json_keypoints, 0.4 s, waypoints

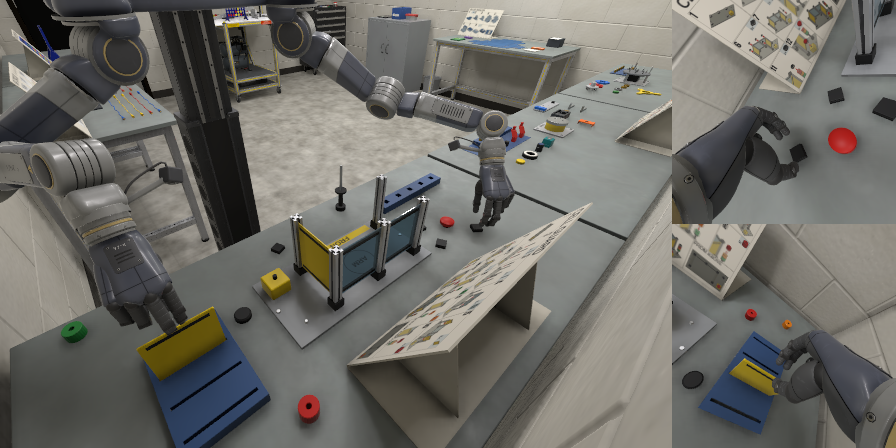R 494 -319 167, 0 0 -100, 100 2 0, 20, tips 15 29 124, 24 64 126, 7 65 125, -10 41 66, -21 39 60. L 604 439 51, 0 0 -100, -80 60 0, 45, tips 15 -17 124, 23 -77 126, 7 -77 125, -10 -40 66, -21 -39 60. Base. Camera 875 -306 568, -60 50 -63, 64 77 0
{"right": {"points": [494.6, -318.7, 286.8, 474.2, -319.2, 166.9, 514.5, -318.5, 166.8], "thumb": [15.2, 29.3, 124.0], "index": [23.7, 64.5, 125.6], "middle": [6.6, 64.8, 125.3], "ring": [-9.8, 40.7, 65.6], "little": [-21.0, 39.0, 59.5]}, "left": {"points": [604.1, 439.1, 171.1, 578.2, 458.4, 51.1, 630.0, 419.7, 51.1], "thumb": [15.0, -17.1, 124.3], "index": [23.4, -76.8, 125.6], "middle": [6.7, -76.8, 125.4], "ring": [-9.8, -40.5, 66.2], "little": [-21.3, -39.1, 60.0]}, "base": [0.0, 0.0, 0.000]}

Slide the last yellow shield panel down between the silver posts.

{"right": {"points": [494.0, -320.5, 279.8, 474.2, -321.1, 159.8, 514.2, -320.6, 159.8], "middle": [6.6, 64.9, 125.3], "ring": [-9.9, 40.7, 65.2], "little": [-21.6, 39.1, 59.0]}, "left": {"points": [604.2, 439.4, 171.0, 577.8, 458.8, 51.1, 630.2, 419.8, 51.0], "thumb": [15.1, -16.3, 124.4], "index": [23.4, -77.0, 125.6], "middle": [6.8, -77.0, 125.4], "ring": [-9.9, -40.1, 65.5], "little": [-21.5, -38.8, 59.6]}, "base": [-0.3, 0.1, 0.000]}
